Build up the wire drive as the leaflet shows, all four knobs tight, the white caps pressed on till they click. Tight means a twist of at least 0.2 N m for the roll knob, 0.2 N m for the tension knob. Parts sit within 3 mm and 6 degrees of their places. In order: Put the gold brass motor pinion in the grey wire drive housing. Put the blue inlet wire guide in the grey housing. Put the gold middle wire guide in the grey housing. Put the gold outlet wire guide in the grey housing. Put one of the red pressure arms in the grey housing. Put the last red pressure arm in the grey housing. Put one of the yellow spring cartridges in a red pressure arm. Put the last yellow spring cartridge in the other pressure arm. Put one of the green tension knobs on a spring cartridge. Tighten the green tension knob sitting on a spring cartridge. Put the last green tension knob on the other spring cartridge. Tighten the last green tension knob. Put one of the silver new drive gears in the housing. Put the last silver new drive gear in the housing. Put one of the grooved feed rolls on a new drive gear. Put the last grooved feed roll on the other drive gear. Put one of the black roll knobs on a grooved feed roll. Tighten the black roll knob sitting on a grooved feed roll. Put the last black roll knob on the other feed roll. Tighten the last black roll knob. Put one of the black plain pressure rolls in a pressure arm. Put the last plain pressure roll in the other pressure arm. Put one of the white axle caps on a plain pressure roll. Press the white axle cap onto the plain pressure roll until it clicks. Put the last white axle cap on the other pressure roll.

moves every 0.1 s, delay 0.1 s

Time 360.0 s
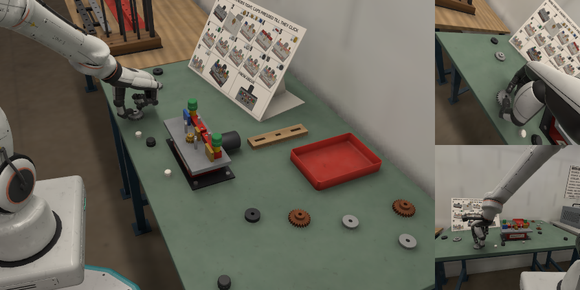C539 R440684517501600499567500574006t524544654i526582656m509561601r486557590l470556581e395555412

Rt500502500i500497499r500500496l500501497
R500498499t500502500i500499500m500501497r499501497l500501498
Rt500502500i500499500r499502498
R500499499t500505501i500497501m500500510r500500508l500498507
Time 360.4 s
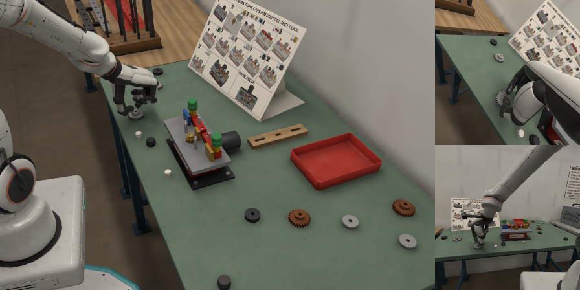C539 R440682517501600499567500574002t524547654i526578656m509562595r486557585l470557577e394555411

Rt500505501i500497501l500498508
Rt500505501i500496501
Rt500499500i499507500
Rt500493500i499513500
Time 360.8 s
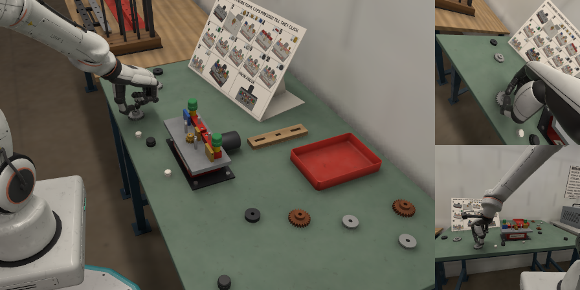C539 R440682517501600499567500574000t525552655i526575657m509561605r486557593l470555585e394555411

Rt500487501i498517500
hold
Rt500494500
hold
